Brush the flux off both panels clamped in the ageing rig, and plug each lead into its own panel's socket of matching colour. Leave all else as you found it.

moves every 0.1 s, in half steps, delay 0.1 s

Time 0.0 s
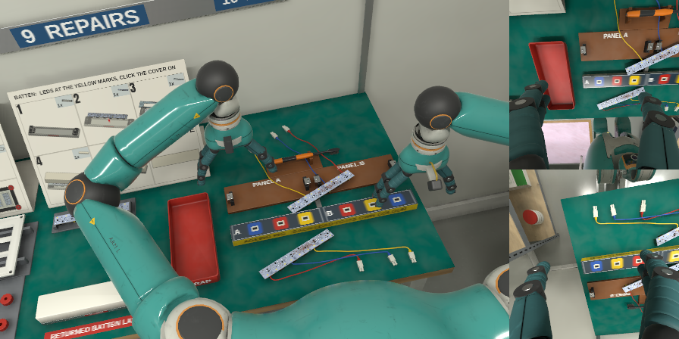C550 R563696390500600500400500492126t500425646i512574647m488574647e632663378 L473682400500600500600500508126t500575645i512426647m488426647e414656369

hold
R500494500 L500494500
R500478500e496488499 L500478500e501478496
R500460500502500500500e494472497 L500458498502500500500e502458492
R500448500e495460495 L500446498e503450493
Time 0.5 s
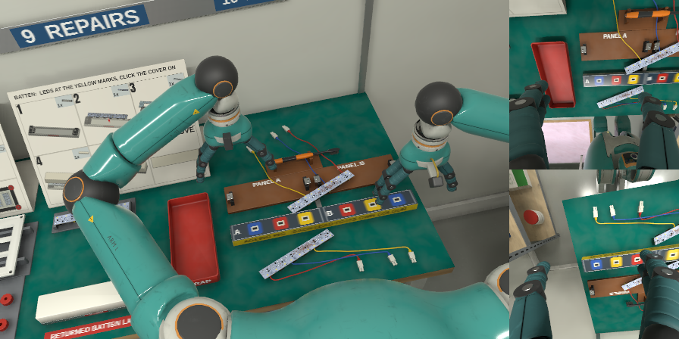C550 R563692390500600500400500492126t500425646i512574647m488574647e632662378 L473678400500600500600500508126t500575645i512426647m488426647e414654369

R500450498e495462495 L500450498502500500500e505458495
R500456500502500500500e495462493 L500456500e505460493
R500462500e498462489 L500460500e504460491
R500462498e498460489 L500462500e504460489
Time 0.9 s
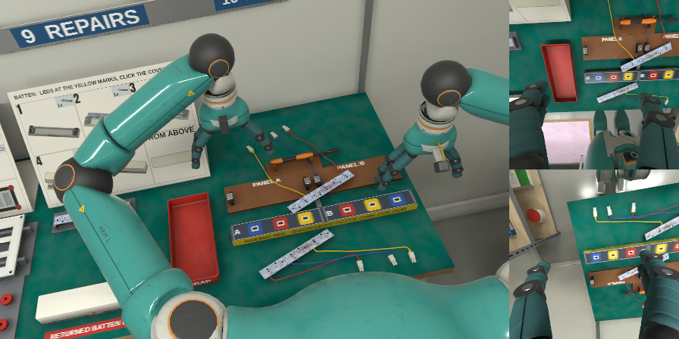C550 R563682390500600502400500492126t500425646i512574647m488574647e631653376 L473667399500600502600500508126t500575645i512426647m488426647e415644367

R500466500e496464489 L500468500e504462489
R500476502498500500500e496470487 L500478502498500500500e505468487
R500492502496500499500e499480485 L499492504e503476486
R500504500e500496492 L500506502498500500500
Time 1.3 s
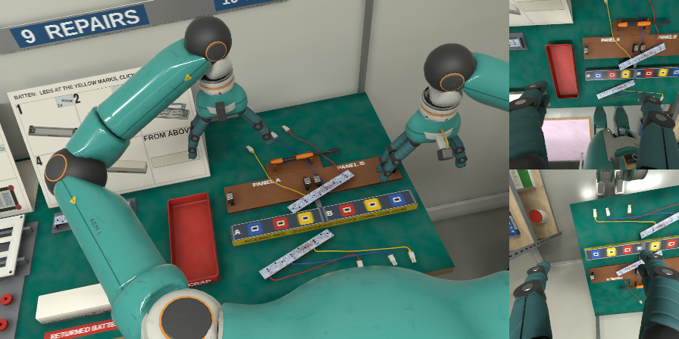C550 R563675390500600501400500492126t500425646i512574647m488574647e630645374 L473660399500600501600500508126t500575645i512426647m488426647e416636364

hold
R500500500
hold
hold
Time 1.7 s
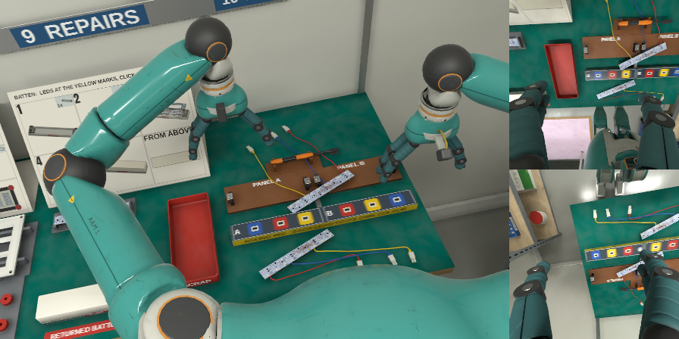C550 R563676390500600500400500492126t500425646i512574647m488574647e630645373 L473661400500600500600500508126t500575645i512426647m488426647e416635363

E495498
E482494
E472490
E474491
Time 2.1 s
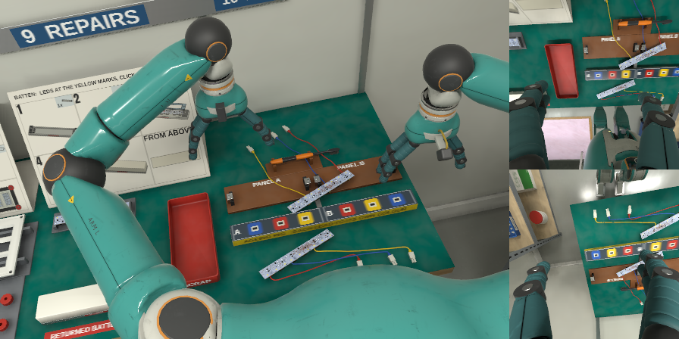C550 R563676390500600500400500492126t500425646i512574647m488574647e630645373 L473661400500600500600500508126t500575645i512426647m488426647e416635363

hold
hold
hold
hold
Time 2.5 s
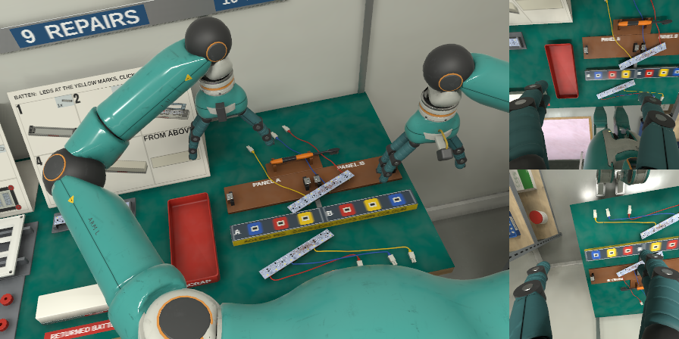C550 R563676390500600500400500492126t500425646i512574647m488574647e630645373 L473661400500600500600500508126t500575645i512426647m488426647e416635363

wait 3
B497497503
B491490509
B485481517
B480475522
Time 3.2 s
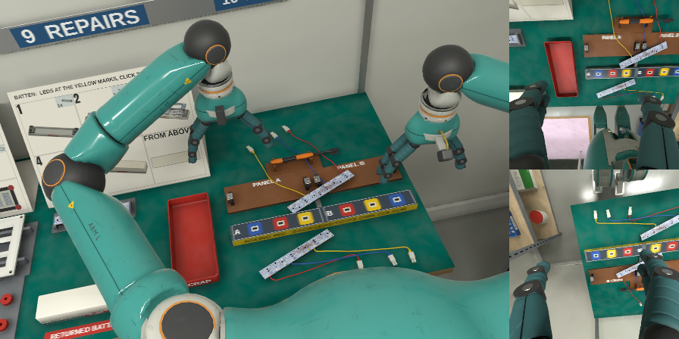C550 R563676389501600500400501490126t500425646i512574647m488574647e631645372 L473662397501600500600499510126t500575645i512426647m488426647e417635361

B478473524
B479475522
B484480517
B491488510
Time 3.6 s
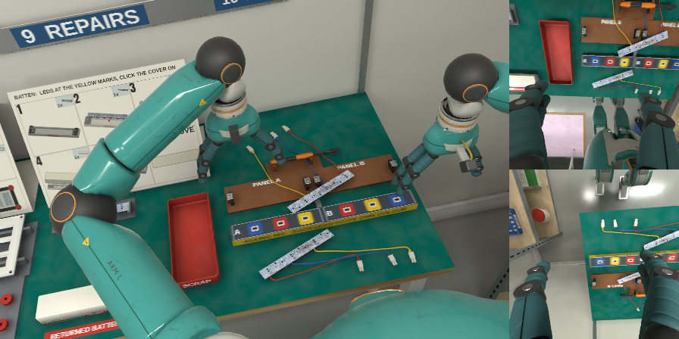C550 R569676382500600500401500484126t500425646i512574647m488574647e637645372 L479661384500600500599500517126t500575645i512426647m488426647e424635345

L497502504
hold
hold
hold
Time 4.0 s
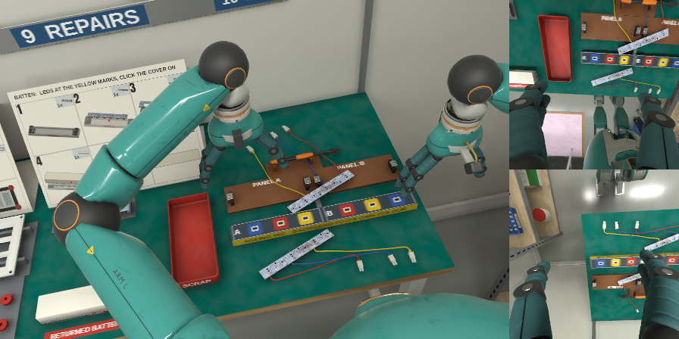C550 R570676382500600500402500482126t500425646i512574647m488574647e639645372 L479661383500600500598500518126t500575645i512426647m488426647e426635341

hold
hold
hold
hold
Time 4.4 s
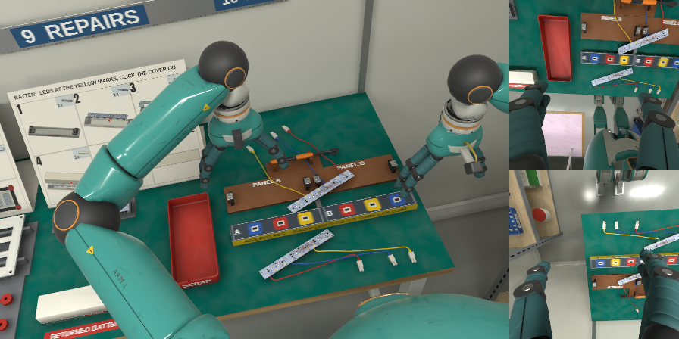C550 R570676382500600500402500483126t500425646i512574647m488574647e639645372 L480661383500600500598500518126t500575645i512426647m488426647e426635341

hold
hold
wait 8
R494504499500492502500t500503500i500497500m500497500e502490498 L506506509502492498500t500497500i500503500m500503500e500492500
R486506500501482504500t500512500i500489500m500489500e502482498 L513514521502482498500t500488500i500512500m500512500e502482500
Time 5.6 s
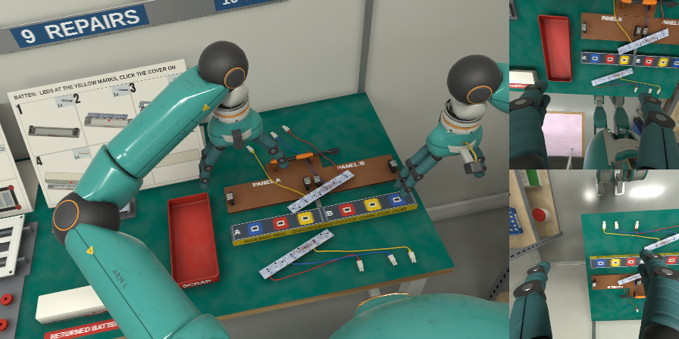C550 R570676382500600500402500483126t500425646i512574647m488574647e639645372 L480661383500600500598500518126t500575645i512426647m488426647e426635341

R478508498503472507500i500488500m500488500e502476498 L517520529505474497500t500488500i500512500m500512500e506476501
R472512497503466509500t500510499i500489499m500489499e500472498 L522526536507468495500t500489500i500511500m500511500e508474501
R470514497501464508500t500507499i500490499m500490499e498480500 L524528539507464495500t500493500i500511500m500511500e511480506
R470514499501464508500t500506500i500489500m500489500e493498505 L526526539507464495500t500494500i500511500m500511500
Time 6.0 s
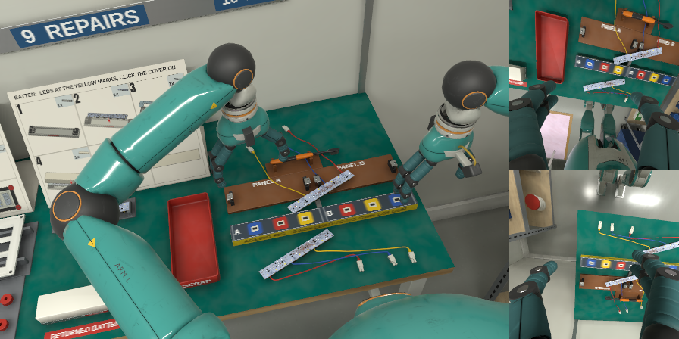C550 R565678381496600501407497464107t500437646i512561647m488561647e639640371 L483666389502600504593497536107t500563646i512439647m488439647e428630342

R470514499503464509500t500506500i500488500m500488500 L525528541507464495500t500495500i500511500m500511500
R470514499503464509500t500506500i500487500m500487500 L523528541509464495500t500494500i500511500m500511500
R470512497503464509500t500507500i500488500m500488500 L526526539509464495500t500493499i500511495m500511495
R470514497502464511500t500508500i500488500m500488500 L526528539507464495500t500492499i500511491m500511491
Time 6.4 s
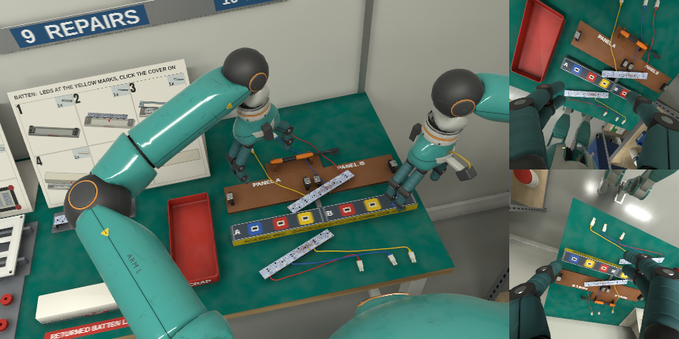C550 R558681381490599500421492439086t500444646i512548647m488548647e637641373 L489672398504599510579491560088t500556646i512451647m488451647e432631345

R472516499502464511500t500509500i500495500m500495500 L524528539507466495500t500491500i500513485m500513485
R472516499503464509500t500509500i500495500m500495500 L526528539507466495500t500491497i500511488m500511488
R470514497503464509500t500509500i500497500m500497500 L526528539507464495500t500491493i500511492m500511492
R470514497501464508500t500509500i500497500m500497500 L524530539507464495500t500491490i500509497m500509497
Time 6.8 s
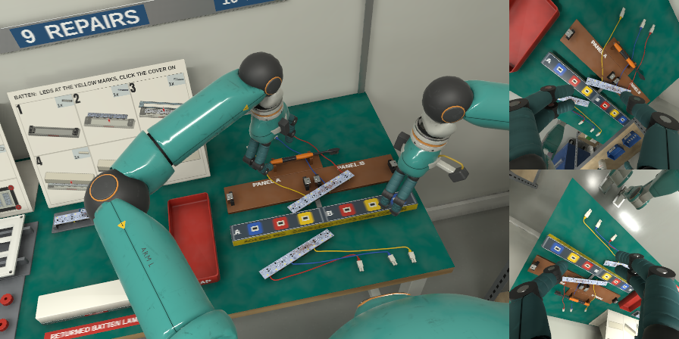C550 R552684380483599498442488419067t500454646i512538647m488538647e634646374 L495678407504599516560485579061t500546645i512467634m488467634e437634350

R470514499501464508500t500502500i500496500m500496500 L526530539509464495500t500488487i500503499m500503499
R470514499503464509500t500509499i500490499m500490499 L526528539509464495500t500489490i500504500m500504500
R472514499503464509500t500502500i500498500m500498500 L526528539507466495500t500491494
R472514499503464509500t500510499i500495499m500495499 L526528539507466495500t500494498
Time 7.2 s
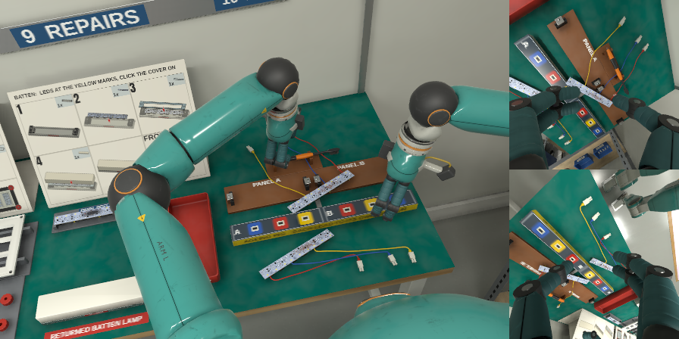C550 R545687380478597493467486406055t500461645i512533646m488533646e630650376 L500684416502598522535479591040t500532632i512474631m488474631e444638354

R470514499503464509500t500499500i500505500m500505500 L528528539507464495500t500495500
R468514496503464509500t500499500 L526528539507464495500t500499500i500504499m500504499
R470514499503466509500 L524528537509464495500t500498500i500501500m500501500
R470514499503466509500 L520532536509466495500
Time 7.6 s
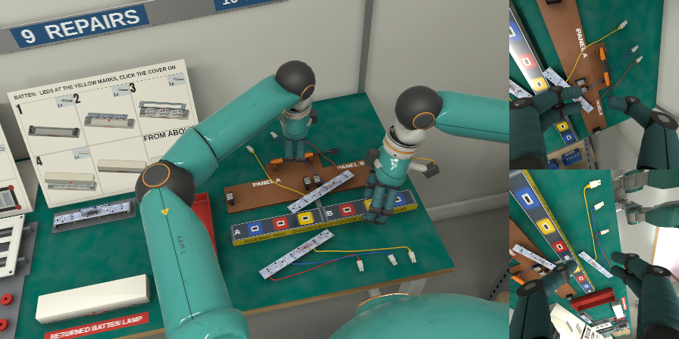C550 R538690379474596488496487401051t500465645i512533646m488533646e625654378 L506691425499596526508474596031t500525630i512477631m488477631e453641358

R470514499503464509500 L518538536507472497500i500499500m500499500
R472514499503464509500 L514546533505478497500i500499500m500499500
R474516499503464509500 L509558530502486498500m500499500
R474516497503464509500 L501566527
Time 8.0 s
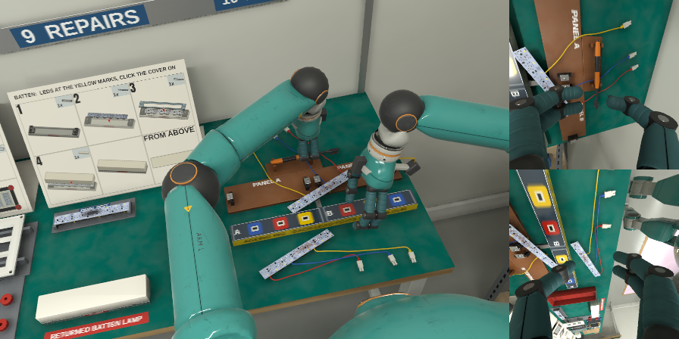C550 R532693379472594482524489403054t500464645i512535646m488535646e619658379 L510699433495595530486470594030t500524630i512478631m488478631e462646360

R476518498503464509500 L498556520502500500500
R478524498501466508500 L498536514
R478540498501474506500 L497518506
R480556498501486504500 L500506502
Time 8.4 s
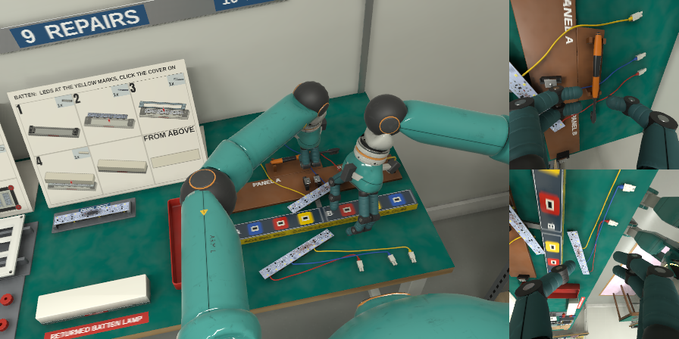C550 R526698378472593476550492414054t500464645i512535646m488535646e614662379 L510711438495595530484469594030t500524630i512477631m488477631e467651361

R486554498502494502500
R494542499
R500522500
hold
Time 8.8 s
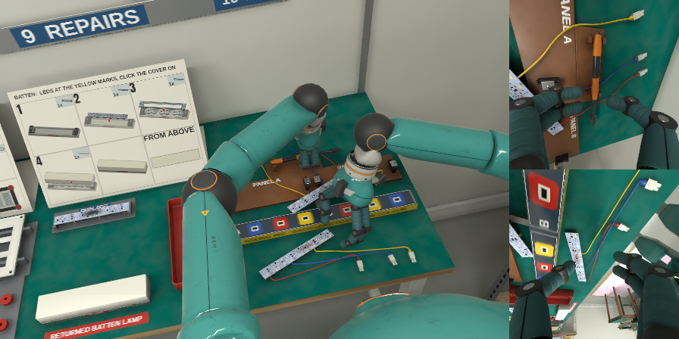C550 R523709378472593474556494417054t500464645i512535646m488535646e611668378 L510712438495595531484469594030t500524630i512477631m488477631e467652361

hold
R500500500
R500504500 L500502500
R498516500 L499512504
R498530500 L499522508
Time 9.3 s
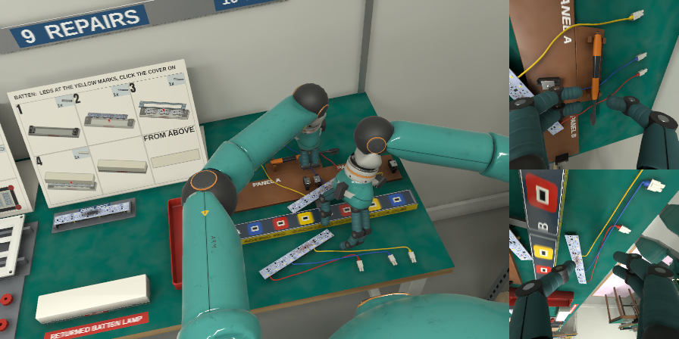C550 R523710378472593475556494417054t500464645i512535646m488535646e612669378 L510712438495595531484469594030t500524630i512477631m488477631e467652361

R498540502 L498530512
R498544502 L496534513500498500500
R498540500 L498532512
R500530500 L499524508500500500500
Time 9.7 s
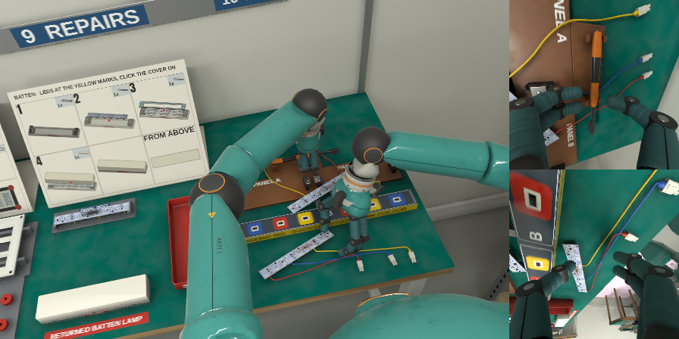C550 R523718378472593474556494417054t500464645i512535646m488535646e611673376 L509718440495595530484469594030t500524630i512477631m488477631e470655361

R500518500 L499516506
R500514500 L499512504
hold
R502512498t500498501 L500502502
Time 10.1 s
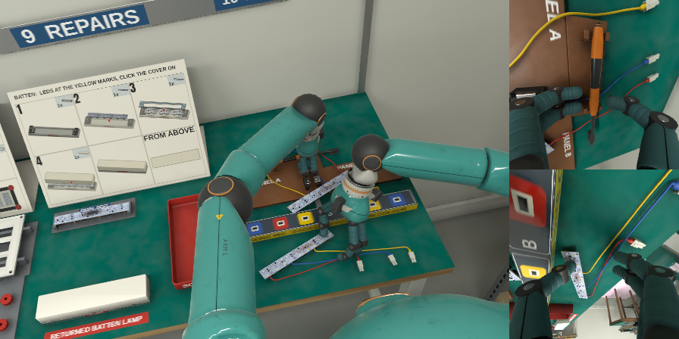C550 R522722378471592475556495417053t500465645i512535646m488535646e611675376 L509722442495595530484469594030t500524630i512477631m488477631e473657361

hold
R502512498497500495500t500497502
hold
Rt500496502
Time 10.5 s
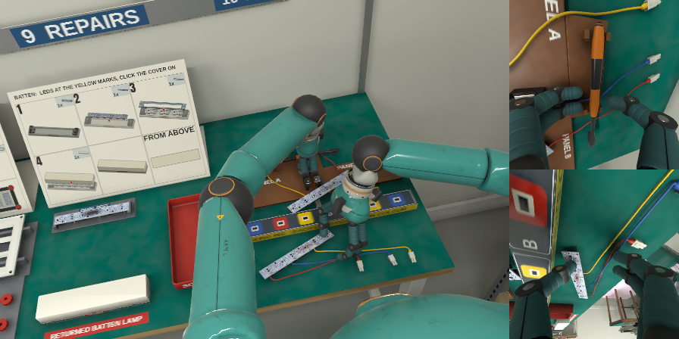C550 R522722379471593476556496417053t500466645i512535646m488535646e612675376 L509722442495595530484469594030t500524630i512477631m488477631e473657361

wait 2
Rt500495501 L499500504
hold
L500500502
Rt500494501
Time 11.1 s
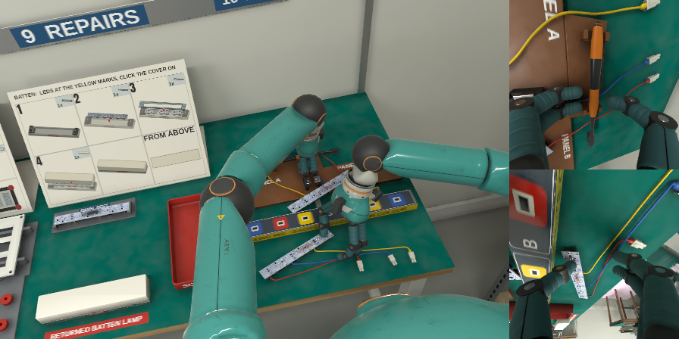C550 R522722378471593476556496417053t500465645i512535646m488535646e612675376 L509722442495595531484469594030t500524630i512477631m488477631e474657361

hold
Lt500495500i500505500m500505500
Rt500494502
Lt500495500i500505500m500505500
Lt500497500i500505500m500500499
Lt500498500i500505500m500500499
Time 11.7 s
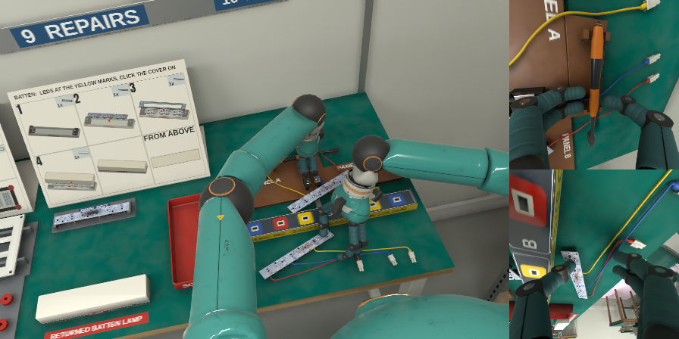C550 R522722378471593476556496417054t500464646i512535646m488535646e612675376 L509722442495595530484469594022t500520630i512481631m488479631e473657361

Lt500498500i500505500
Rt500494501 L500500502t500497500i500505500
Lt500497500i500505500
Lt500496500i500505500
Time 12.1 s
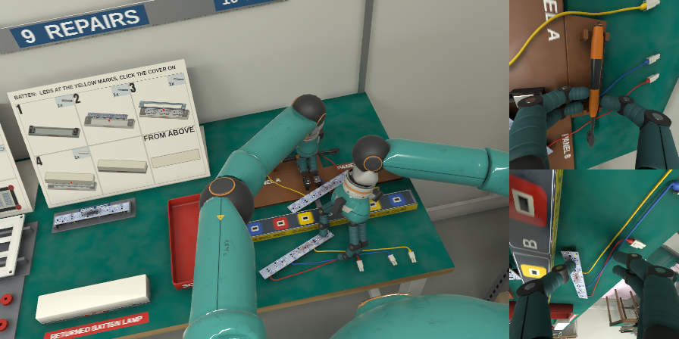C550 R522721378471593476556496417054t500464646i512535646m488535646e612675376 L509722442495595531484469594018t500517630i512487631m488478631e473657361

Li500505500
Lt500499498i500502498m500503499
Lt500494495i500506496m500507497
Rt500494500 Lt500489492i500510493m500511495
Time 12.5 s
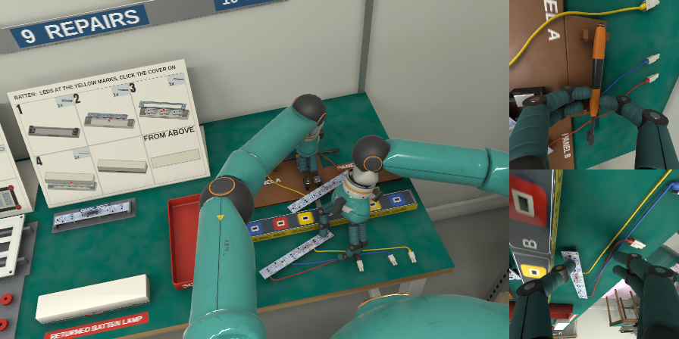C550 R522721378471593476556496417054t500464646i512535646m488535646e612675376 L509722442495595531484469594014t500515630i512489632m488479631e473657361

Lt500488492i500511493m500512494
Lt500489494i500513493m500512495
Rt500494501 L497496504t500491495
L498490502
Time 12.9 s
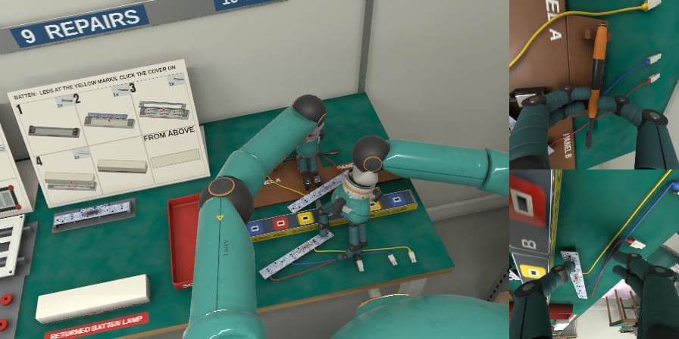C550 R522722378471593476556496417055t500464645i512535646m488535646e612675376 L509722442495595530484469594010t500512627i512489630m488481630e473657361

L499474496i500513492
L498454487
L490450468496496501500t500489495i500515492m500507497
L470460440487490502500
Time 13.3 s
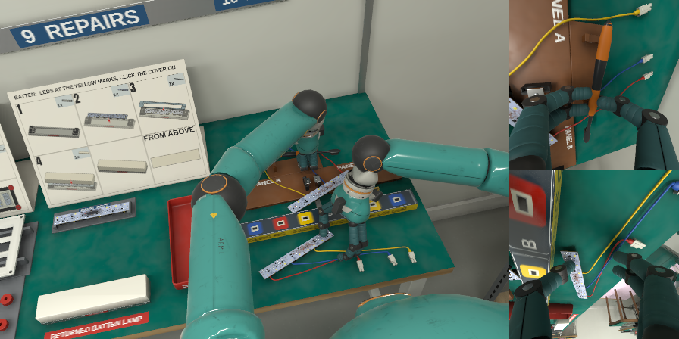C550 R522722378471593476556496417054t500464645i512535646m488535646e612675376 L509716440495595531484469594007t500512628i512490630m488487628e470654361

Rt500494502 L455470421481486503500
L448476414479484504500
L449478412477484504500
L449480410477484504500
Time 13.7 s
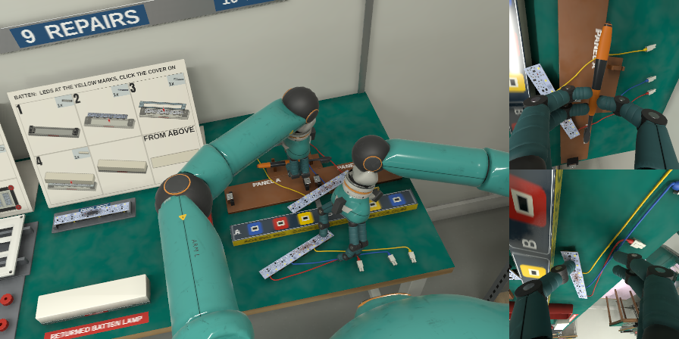C550 R522722378471593476556496417054t500464645i512535646m488535646e612675376 L501709424490598520475478594007t500512629i512490631m488487628e455650358

L453482408477482504500
L460486407477482504500
L468490405475484504500
L475496400475484506500e461482479
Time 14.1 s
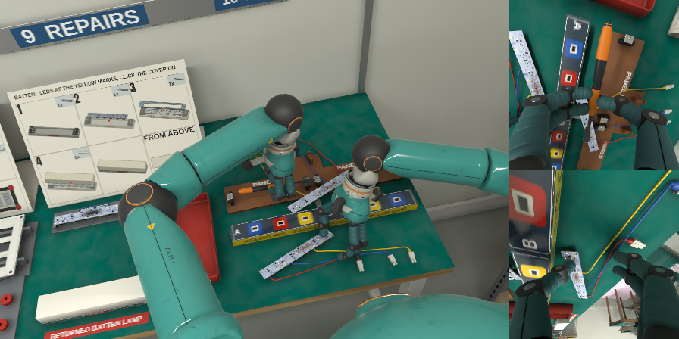C550 R522722378471593476556496417054t500464646i512535646m488535646e612675376 L491704403486599503464492593007t500512629i512490631m488487628e442648353

L484500398477482506500e465474480
L490502397477482504500e469482480
L500514411479484502500i500515490e482486487
L513534437483488503500e502500500
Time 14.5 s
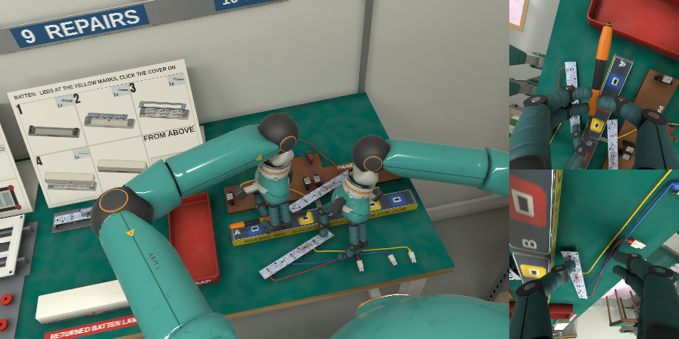C550 R522721378471593476556496417054t500464646i512535646m488535646e612675376 L487704380483597485452505588007t500512629i512490631m488487628e434644348

Rt500494501 L522540469487492502500e516514511
L519536493
L513520506
L505508505
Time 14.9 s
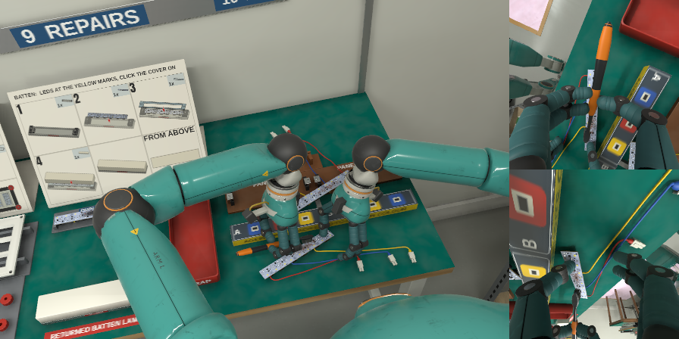C550 R523721378471593476556496417054t500464646i512535646m488535646e612675376 L490711371483595475447512584007t500512629i512490631m488487628e436645349

hold
hold
R500510500
R500508500t500494500
hold
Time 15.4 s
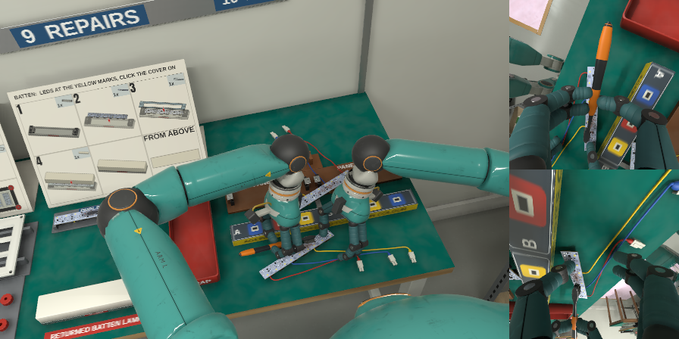C550 R523721378471593476556496417055t500464646i512535646m488535646e612675376 L491712371483595475447512584007t500512629i512490631m488487628e437646350

Rt500495500
hold
hold
Rt500496501 L513516506507488495500
L525530510512478492500
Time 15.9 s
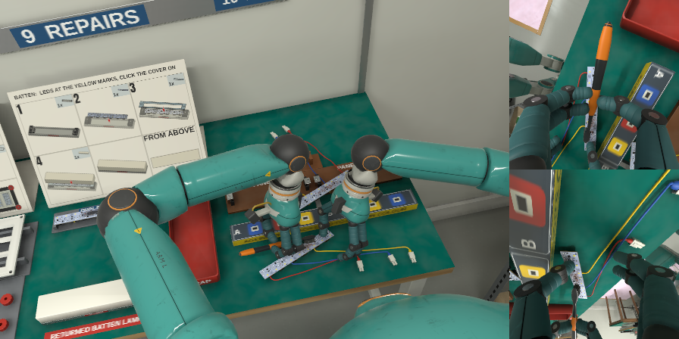C550 R523722378472593475556495417055t500463645i512535646m488535646e611675376 L491712372484596476446512583007t500512629i512490631m488487628e437646350

L517532505507484493500i500516489
L506526501
Rt500496501 L499524496
Rt500497501 L495520495
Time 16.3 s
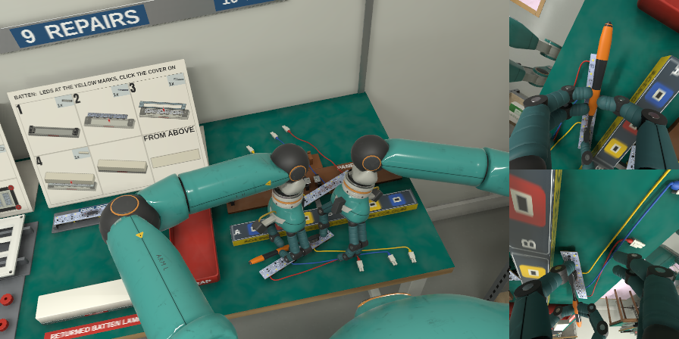C550 R522722378472593475556495417055t500463645i512535646m488535646e611675376 L495718372489597479439510578007t500512629i512490631m488487628e436650349

L482512489
L469504480
L463502477
L463500479
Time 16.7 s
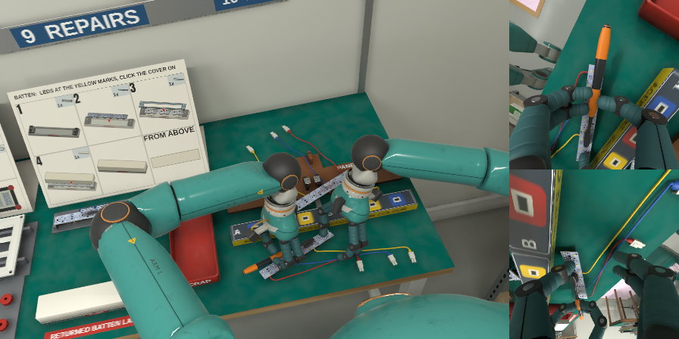C550 R522721378472593475556495417054t500464645i512535646m488535646e611675376 L490720369490597479439510578007t500512629i512490631m488487628e433651346

Rt500497501 L463500479
L463500477
Rt500497502 L465502478
L467498480
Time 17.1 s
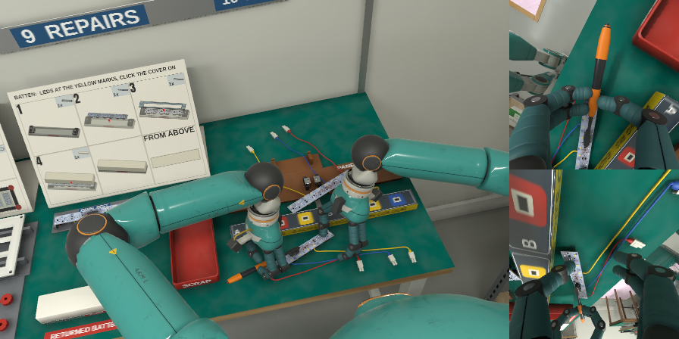C550 R522721378472593475556495417054t500464645i512535646m488535646e611675376 L482720364490597479439510578007t500512629i512490631m488487628e425649340

L475480490
L493466503
Rt500497500 L530476526t500490495i500516488
L561494543
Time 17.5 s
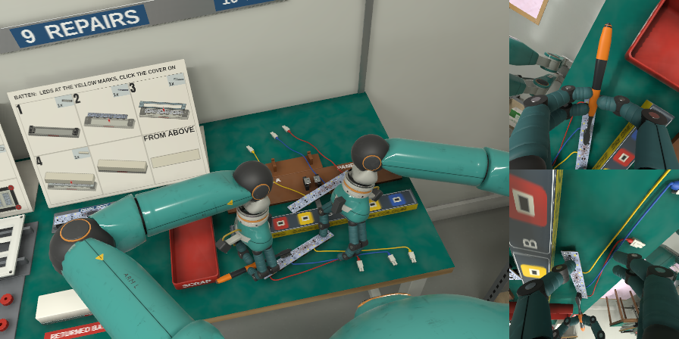C550 R522721378472593476556495417054t500464646i512535646m488535646e611675376 L479715363490597479439510578007t500512629i512490631m488487628e421646337

L574504550
L569506547
L542514528
L515520507
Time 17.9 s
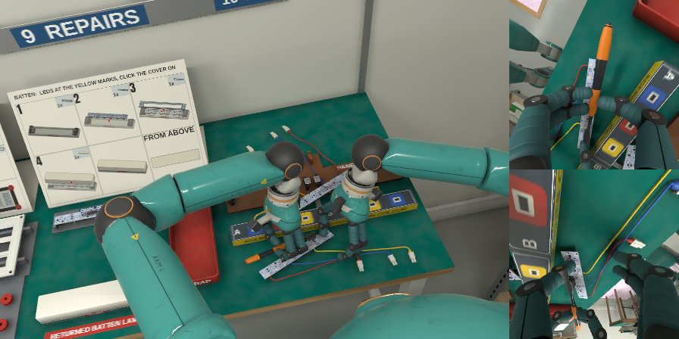C550 R522721378472593475556495417054t500464646i512535646m488535646e611675376 L494716373489597478439511578007t500512629i512491631m488487628e434649348

L500522498
L497522495e496502497
hold
L498504500
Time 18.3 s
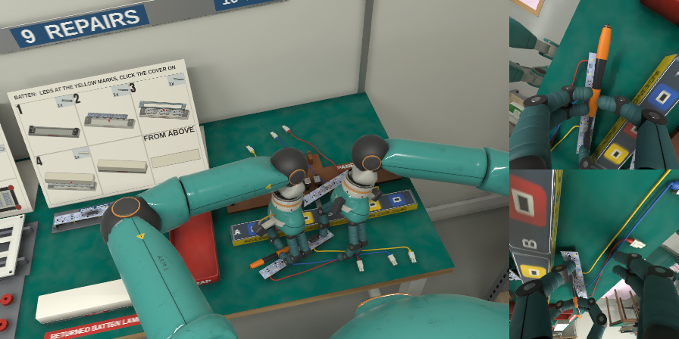C550 R522721378472593475556495417054t500464646i512535646m488535646e611675376 L494721372490597479439510578007t500512629i512491631m488487628e436651349

hold
Rt500497500
L496502499
L483502491
L469500480
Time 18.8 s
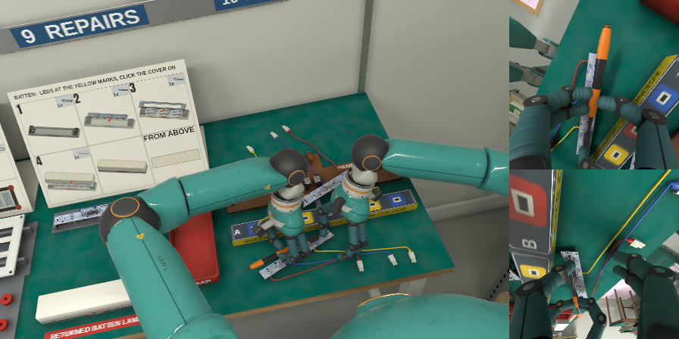C550 R522722378472593475556495417054t500464645i512535646m488535646e611675376 L494721372490597479439510578007t500512629i512491631m488487628e436651349

Rt500497501 L463500477500500502500
L465500480
L465502478i500517487m500506498
L463502477
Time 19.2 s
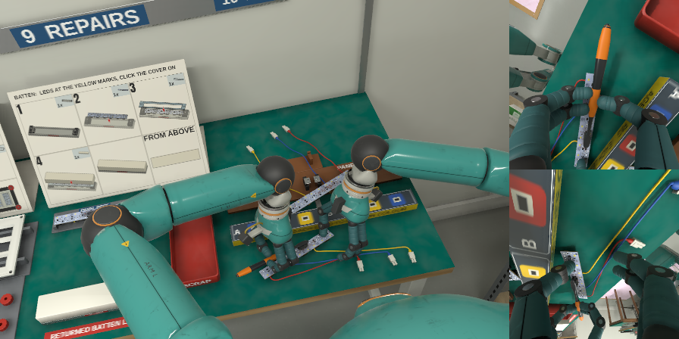C550 R522722378472593475556495417054t500464645i512535646m488535646e611675376 L487720368489597479439510578007t500512629i512491631m488487628e429650344

L463500477
L467498480
L475480490
L491464503
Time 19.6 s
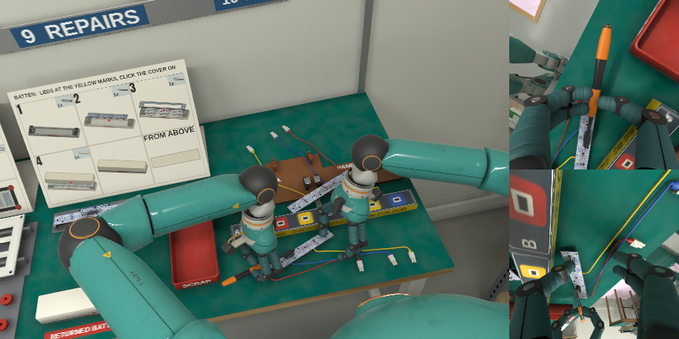C550 R522721378472593475556495417054t500464645i512535646m488535646e611675376 L479720363489597479439510578007t500512629i512491631m488487628e422648338

L530472524
L564492542
L577502548
L572504543
